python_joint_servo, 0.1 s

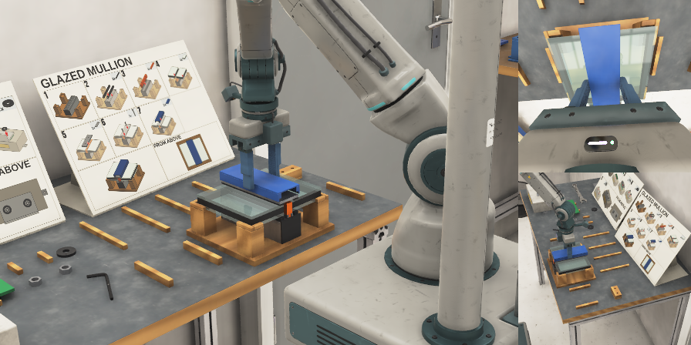R joints -35 38 -51 117 42 45 -44, 499 -45 966, 0 0 -100, 2 -100 0, 54. Torso joints 580. Base. Camera -608 947 1558, 70 -62 -36, -67 -74 -3
arm.servo_j([-0.602, 0.661, -0.895, 2.047, 0.739, 0.792, -0.763])
arm.gripper.move(0.054)
torso.move(0.580)
base.move(0.000, 0.000, 0.000)

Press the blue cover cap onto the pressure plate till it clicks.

arm.servo_j([-0.601, 0.665, -0.889, 2.048, 0.743, 0.787, -0.764])
arm.gripper.move(0.044)
